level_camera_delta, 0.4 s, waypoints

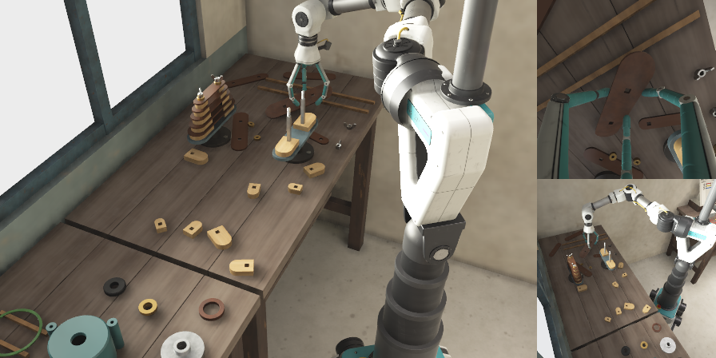R 99 1002 1652, -1 100 0, 9 0 -100, 63, tips 0 -40 199, 32 20 199, -31 19 199. Base. Camera 1051, -2 63 78, 100 3 0

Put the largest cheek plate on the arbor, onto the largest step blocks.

R500498500500500500491t500505500i496497500m503497500 B500500500
